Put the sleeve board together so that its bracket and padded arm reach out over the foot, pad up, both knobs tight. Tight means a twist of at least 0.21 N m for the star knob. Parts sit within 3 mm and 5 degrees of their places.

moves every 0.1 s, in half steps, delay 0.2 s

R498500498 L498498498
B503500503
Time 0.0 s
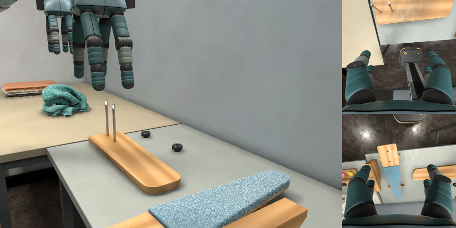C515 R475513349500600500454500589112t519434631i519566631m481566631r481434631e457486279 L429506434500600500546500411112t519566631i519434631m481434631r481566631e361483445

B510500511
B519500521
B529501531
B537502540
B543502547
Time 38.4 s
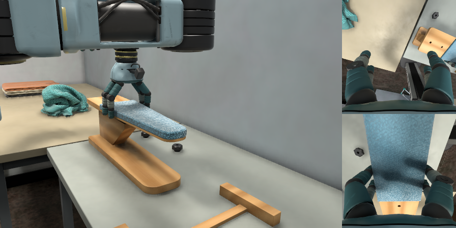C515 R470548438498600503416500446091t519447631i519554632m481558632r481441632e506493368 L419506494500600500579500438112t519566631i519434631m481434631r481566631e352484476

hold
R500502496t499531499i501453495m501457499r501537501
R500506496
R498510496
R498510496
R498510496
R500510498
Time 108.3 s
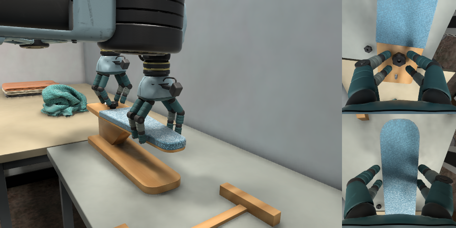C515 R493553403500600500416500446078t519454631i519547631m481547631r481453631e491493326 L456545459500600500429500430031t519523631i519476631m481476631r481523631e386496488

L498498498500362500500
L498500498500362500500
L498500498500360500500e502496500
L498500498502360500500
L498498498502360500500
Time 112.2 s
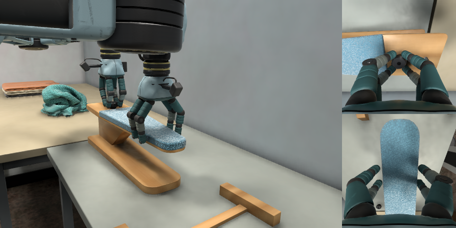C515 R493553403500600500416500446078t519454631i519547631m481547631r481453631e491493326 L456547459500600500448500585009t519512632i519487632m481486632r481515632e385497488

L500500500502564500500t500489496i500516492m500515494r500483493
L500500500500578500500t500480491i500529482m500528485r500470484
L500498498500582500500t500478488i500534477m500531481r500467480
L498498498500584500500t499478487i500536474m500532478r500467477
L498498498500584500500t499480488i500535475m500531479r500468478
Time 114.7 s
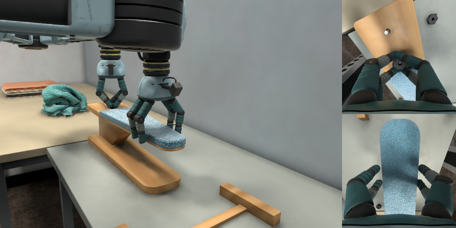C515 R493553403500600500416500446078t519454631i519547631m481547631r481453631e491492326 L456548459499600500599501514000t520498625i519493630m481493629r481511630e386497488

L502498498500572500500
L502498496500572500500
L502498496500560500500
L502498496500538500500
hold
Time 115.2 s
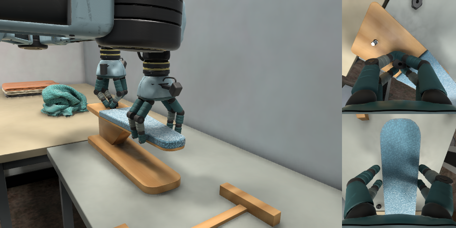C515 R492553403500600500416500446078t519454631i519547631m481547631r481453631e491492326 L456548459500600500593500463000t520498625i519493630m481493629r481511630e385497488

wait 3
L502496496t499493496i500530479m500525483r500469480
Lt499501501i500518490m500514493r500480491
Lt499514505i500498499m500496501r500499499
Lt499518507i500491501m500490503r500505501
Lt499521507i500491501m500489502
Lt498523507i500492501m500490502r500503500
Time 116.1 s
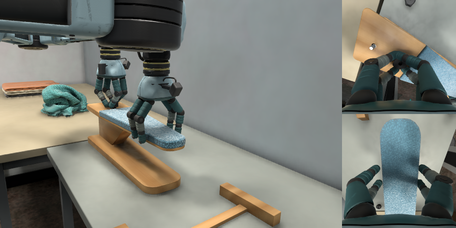C515 R493553403500600500416500446078t519454631i519547631m481547631r481453631e491492326 L456547459499600500588500453000t521499625i519492631m481493629r481512631e385497488

Lt498525507i500497500m500495501
Lt498527507m500499500
L506500490500502500500t498528507i500501500m500501500
Lt497529507i500501500m500502500r500496499
Lt497529506r500494498
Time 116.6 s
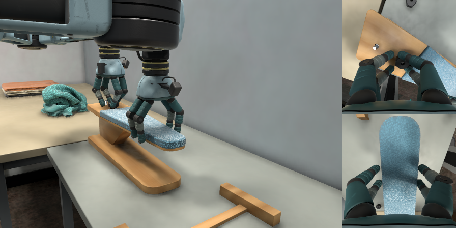C515 R492553403500600500416500446078t519454631i519547631m481547631r481453631e491492326 L455547460500600500588500453007t520506627i519483631m481482632r481520632e385497488

Lt497529505r500491497
Lt496530505r500489497
Lt496531505r500487497
Lt496532505r500485496
Lr500483495
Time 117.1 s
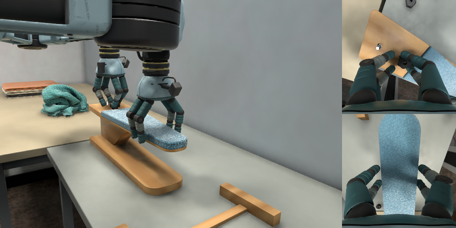C515 R492553403500600500416500446078t519454631i519547631m481547631r481453631e491492326 L455547460500600500588500453011t519511629i519484631m481484631r481525633e385496488

Lt495533504r500482494
L504502490t495534504r500480494
L504498490t495535504r500478493
L504492490t495535504r500476492
L504486490t494539502i500497500m500496500r500478492
L504480490r500476490
L502474490t494534501i500497500r500472489
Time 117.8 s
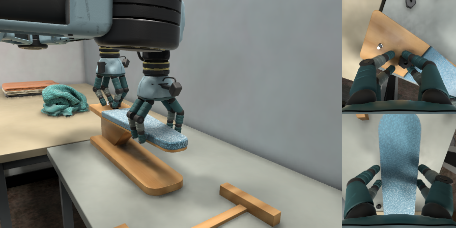C515 R492553403500600500416500446078t519454631i519547631m481547631r481453631e491493326 L455546460500600500589500454014t519514631i519484631m481484631r481527634e385496488

Lt494528500r500466488
L496480492t496512500i500502499m500502499r500480493
Lt498491497i500513495m500514495r500479493
Rm500498500 Lt499479492i500526488m500526488r500468489
Lt499472488i500533481m500533481r500457483
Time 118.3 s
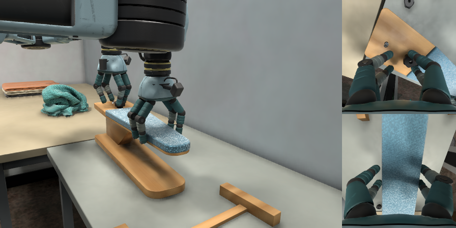C515 R493553403500600500416500446078t519454631i519547631m481548631r481453631e491492325 L456544459499600501589502454029t520526633i519481631m481481631r481537633e387496488

Lt500503501i500488504m500488504r500496501
Rm500498500
Li500482507
L500502498m500490503
hold
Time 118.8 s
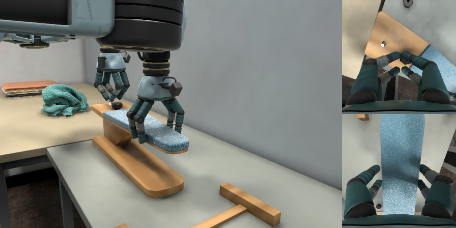C515 R493553403500600500416500446078t519454631i519547631m481547631r481453631e491492326 L456543459500600500588500453009t519515630i519490628m481490628r481515629e386496488

L498500498
hold
Rm500498501
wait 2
Rt500502500i500497500m500496500r500504500 L504490504500494500500t500501500i500498500m500499500r500501500
Rt500509500i500485500m500485500r500516500 L509480510500488498500t500503500i500497500m500498500r500503500
Rt500518498i500473497m500472497r500528497 L513474515500484498500t500502500
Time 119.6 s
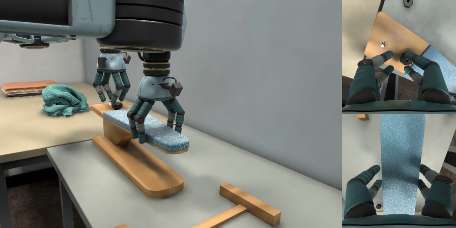C515 R493553403500600500416500446078t519454631i519547631m481547631r481453631e491492326 L456543459500600500588500452022t519519631i519481631m481480631r481519631e386496488

Rt500525496i500461492m500459492r500539492 L517474517502482498500t500502500i500498500m500498500
Rt500522496i500461491m500458490r500541490 L526482531502474500500
L538494546502468500500t500501500i500499500m500498500r500501500
Rt500520497 L547502556500462500500i500499500
L553506559500460498500t500501500i500499500r500501500e536502496
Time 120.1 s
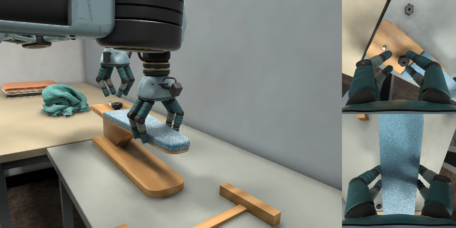C515 R493553403500600500416500446063t519462631i519541631m481543631r481458631e491492326 L459539462500600500593500463028t519522631i519478631m481478631r481522631e388496488

L553506561500458498500i500499500
L551506563502458498500t500501500i500499500m500499500r500501500
L549508562502458498500t500501500i500499500
L547512560502458498500
L542532548502464498500r500501500
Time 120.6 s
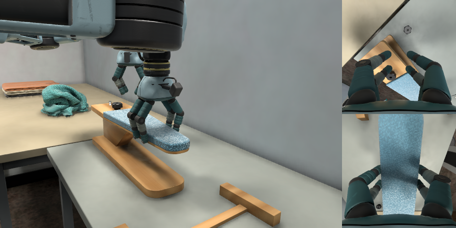C515 R493553403500600500416500446063t519462631i519541632m481543631r481458631e491492326 L470540475500600499600500491031t519523631i519477631m481477631r481523631e395497487

L534552534502472500500
L527566521502478500500
L523572515502482498500
L513580511502488498500
L504588506r500499500
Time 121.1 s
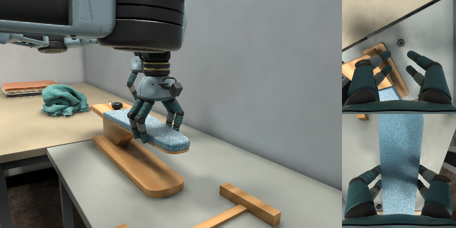C515 R493553403500600500416500446063t519462631i519541632m481543631r481458631e491492326 L478547485500600499599501515032t519524631i519476631m481476631r481524631e402499485

L496594502
L494592498
L494576496
L496554496
L496538496
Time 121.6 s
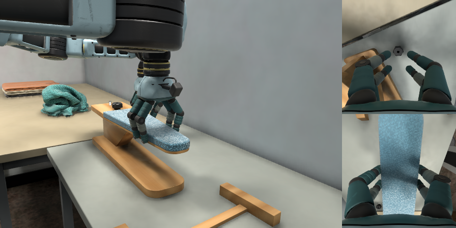C515 R493553403500600500416500446063t519462631i519541632m481543631r481458631e491492326 L480566487500600500598500521032t519524631i519476631m481476631r481524631e403505483

L498528496
L498518496
L498508498
hold
hold
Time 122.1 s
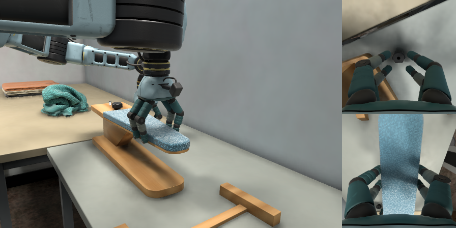C515 R493553403500600500416500446063t519462631i519541632m481543631r481458631e491492326 L480575487500600500598500521032t519524631i519476631m481476631r481524631e404508483

hold
hold
hold
L498496498
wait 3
L500508496
L500520496
L500526496
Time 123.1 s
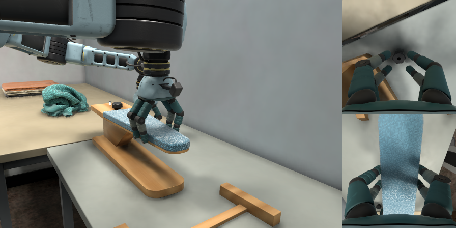C515 R493553403500600500416500446063t519462631i519541632m481543631r481458631e491492326 L479575487500600500598500521032t519524631i519476631m481476631r481524631e403508483

L498524498
L498520498
L498514498
hold
L500502498
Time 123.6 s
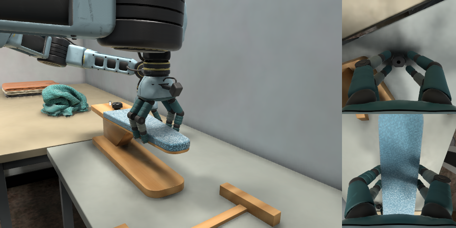C515 R493553403500600500416500446063t519462631i519541632m481543631r481458631e491492326 L479580487500600500598500521032t519524631i519476631m481476631r481524631e404510482

hold
Lt500495500i500506500m500506500r500496500
hold
L498498498t500495500m500506500r500496500
Lt500495500i500506500m500506500r500496500
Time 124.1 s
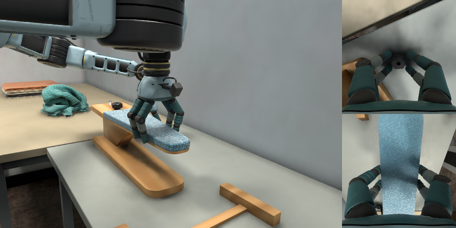C515 R493553403500600500416500446063t519462631i519541632m481543631r481458631e491492326 L480581486500600500598500521027t519522631i519478631m481478631r481522631e404510482

Lt500495500i500506500m500506500r500496500
Lt500495500i500506500m500506500r500496500
Lt500495500i500506500m500506500r500496500
Lt500495500i500506499m500506499r500496500
Lt500501500i500501499m500501499r500496500
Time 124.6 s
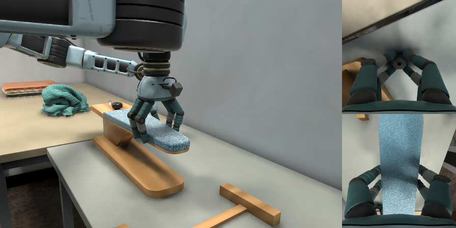C515 R493553403500600500416500446063t519462631i519541632m481543631r481458631e491492326 L479581486500600500598500521012t519515631i519486631m481487632r481516631e404510482

Lt500491496i500514494m500514494r500487495
Lt500482491i500527485m500527485r500474487
Lt500481490i500528484m500529483r500473485
Lt499485493i500521488m500523487r500480489
Li500519489m500522487r500483490
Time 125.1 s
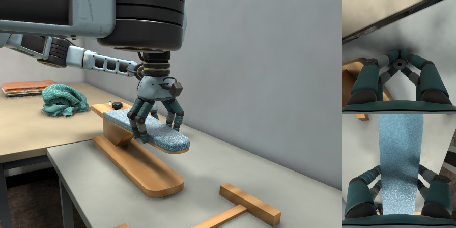C515 R493553403500600500416500446063t519462631i519541632m481543631r481458631e491492326 L479581486500600500598500521000t520510630i519495629m481493630r481508629e404510482

hold
L498488498
L498476498
L498458498500498500500
L498444498500496500500
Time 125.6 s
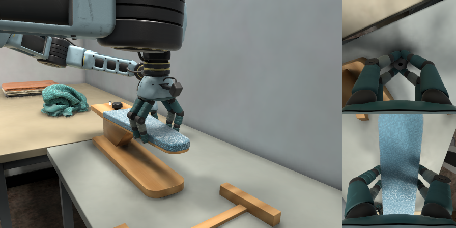C515 R493553403500600500416500446063t519462631i519541632m481543631r481458631e491492326 L479580486500600500598500521000t521510629i519496628m481495629r481506628e404510482

L500434500500494500500
L500430500500494500500t498484492i500520487m500522486r500482489
L502430500500494500500t498482491i500523485m500525484r500479487
L500430498500494502500t498480489i500526482m500527481r500476484
L496424496500492502500t498479489i500527481m500528480r500475483
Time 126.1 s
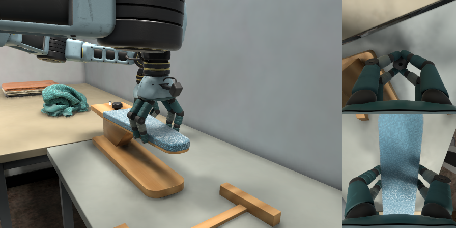C515 R493553403500600500416500446063t519462631i519541632m481543631r481458631e491492326 L480568487501600500597499524000t521510629i519496628m481496628r481506628e403506483

L490418492500490502500t497481490i500524483m500524483r500477485
L487414489500490500500t497480489i500525482m500524483r500476484
L483412487500490500500t497481489i500525481m500526481r500474482
L483410489500488500500t497481489
L481412489500488502500
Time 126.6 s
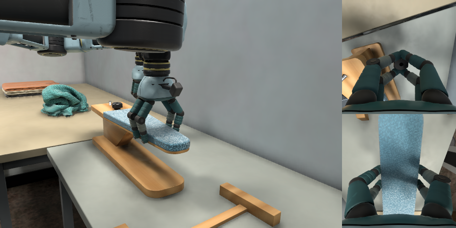C515 R493553403500600500416500446063t519462631i519541632m481543631r481458631e491492326 L478552486501600501595499530000t521506628i519499627m481499627r481505628e402502485

L467422480500486502500
L449434469500484502500
L434444461500482502500
L428448456498482502500
L426448456498482502500
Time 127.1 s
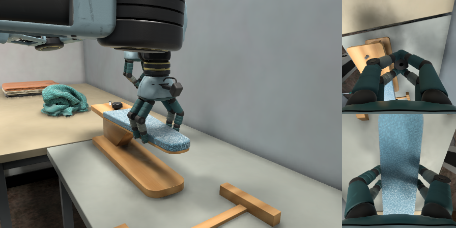C515 R493553403500600500416500446063t519462631i519541632m481543631r481458631e491492326 L472535482501600501592499539000t522504627i519499627m481499627r481506628e398497486

L426450456498484502500
L436466459498486502500
L446484463498490502500i500525482r500472480
L456496468498492502500m500526481
L459500472498494502500
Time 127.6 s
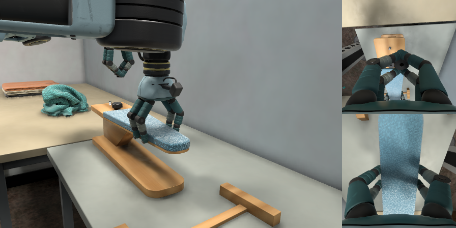C515 R493553403500600500416500446063t519462631i519541632m481543632r481458631e491492326 L458526473501600501587499550000t522503627i519500626m481500627r481507629e386492488

L471500481t496484490
Lt496485492i500522486m500522484r500473482
Lt496487493i500519488m500519487r500475485
Lt496489495i500516491m500516490r500478488
Lt497489494r500477487
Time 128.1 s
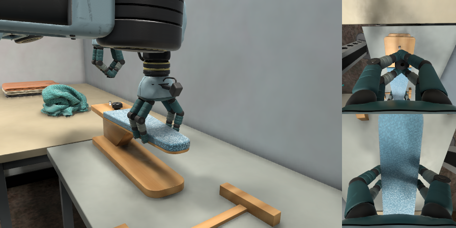C515 R493553403500600500416500446063t519462631i519541632m481543632r481458631e491492326 L451526469500600500585500553000t522503628i519501626m481501627r481509630e380491488

Lt497489494i500517490m500517489r500476486
L498506496500500498500r500475486
L496522496502500494500t497488493i500519488m500518487r500473484
L494536494502500490500t498489494i500518490m500517489r500475486
L494542494503500488500r500474485
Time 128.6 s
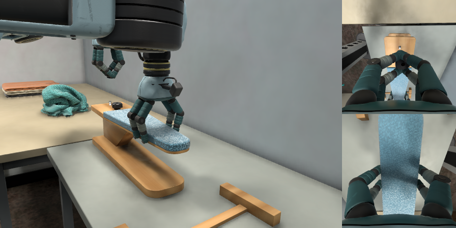C515 R493553403500600500416500446063t519462631i519541632m481543631r481458631e491492326 L451526469501600500585500553000t521502628i519501627m481503627r481510631e380491488

L496542496503500488500t498487492i500521487m500519486r500471482
L496542498503500488500t497484490i500525484m500522484r500467479
L494544498503500488500t496486492i500522486m500519487r500470482
L494544496503500488500t496484490i500525483m500521484r500467479
L494540496502500490500t496482488i500529478m500523481r500464475
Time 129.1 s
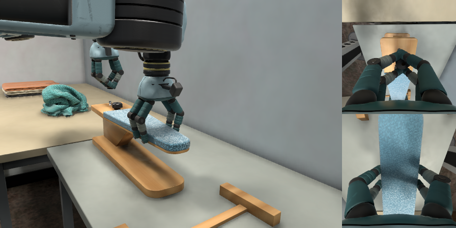C515 R493553403500600500416500446063t519462631i519541632m481543631r481458631e491492326 L451536469508600502585492553000t522502629i519500628m481505627r481511631e374490487

L496530496i500531477
L496522498i500532475r500464475
L498518498t495489494i500526483m500517488r500470483
L500514498t495490495i500524485m500515490r500473485
hold
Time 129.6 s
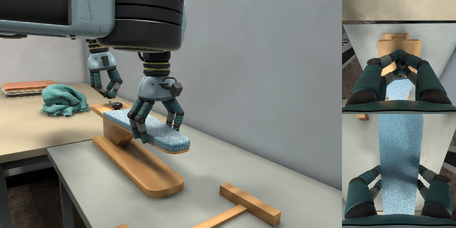C515 R493553403500600500416500446063t519462631i519541632m481543631r481458631e491492326 L450543468513599503584487552000t523500627i519497630m481505626r481510631e369488486

Lr500472484
Li500525484m500516489
hold
hold
L498498496500498506500
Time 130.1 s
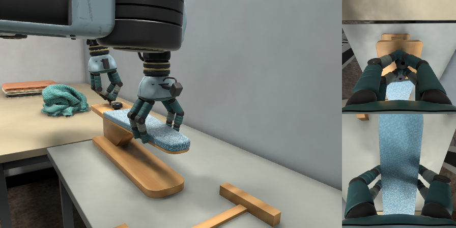C515 R493553403500600500416500446063t519462631i519541632m481543632r481458631e491492326 L451545468513599503584487552000t522499627i519497631m481505627r481510631e369489486

L500498496501498512500
L500498496501500512500t496490494r500472484
hold
L498502498
L498504496
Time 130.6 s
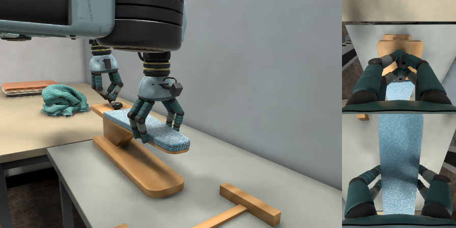C515 R493553403500600500416500446063t519462631i519541632m481543631r481458631e491492326 L451544468508600504584491553000t523499628i519498630m481505627r481510631e372490487

L500508496t495489494i500526482m500518487r500470482
L500512496t495487492i500529478m500521484r500467479
L500514496t495485490i500532475m500523481r500465476
L500516496t495484490i500533474m500525480r500463475
hold
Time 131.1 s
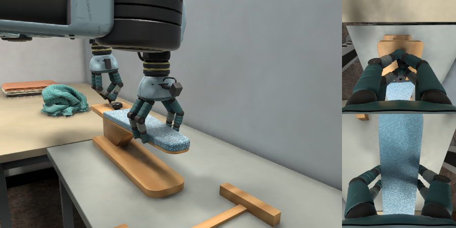C515 R493553403500600500416500446063t519462631i519541632m481543632r481458631e491492326 L451544468508600504585491553000t523499627i519497631m481505627r481510631e373491487

hold
hold
L498504498
L498498498
L496496498
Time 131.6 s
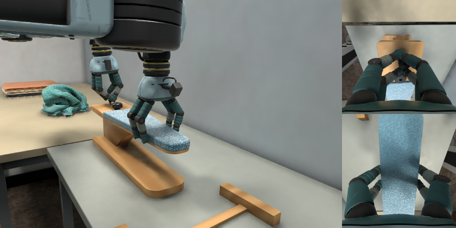C515 R492553403500600501416500446063t519462631i519541632m481543632r481458631e491492326 L451545468508600504585491553000t523498627i519498630m481505627r481510631e373491487

L494496498r500464474
L492496498
L492498498t495489493i500527481m500519486r500470481
L494498498t495491495i500524484m500517489r500472484
hold
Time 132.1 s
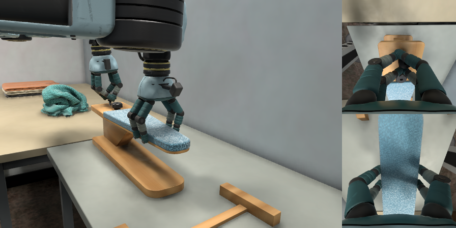C515 R493553403500600500416500446063t519462631i519541632m481543632r481458631e491492326 L450545468507600504585492553000t524498627i519498630m481505627r481510631e372490487

hold
Lt495490494m500516488
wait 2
L498498498
L496498496
hold
L496500498
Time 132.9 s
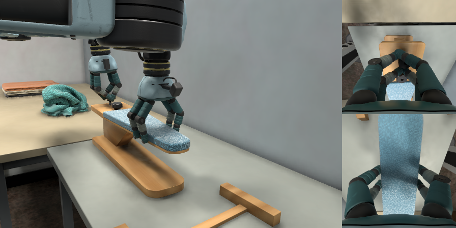C515 R493553403500600500416500446063t519462631i519541632m481543632r481458631e491492326 L450545468507600504585492553000t523499627i519497631m481504627r481510632e372490487

L496504498
L498504498
hold
Lt495488493i500527481m500519486r500469480
Lt495486491i500530477m500522483r500466477
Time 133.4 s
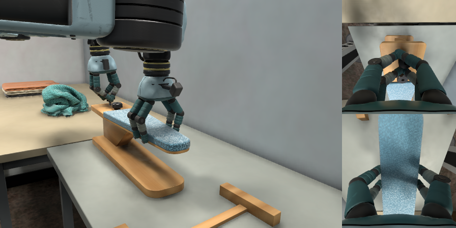C515 R493553403500600500416500446063t519462631i519541632m481543632r481458631e491492326 L449545468507600504585492553000t523499627i519497631m481504627r481509632e371490487

Lt495484489i500533474m500525480r500463474
hold
Lm500526479r500464474
L498500498
L498498498
hold
L500496496
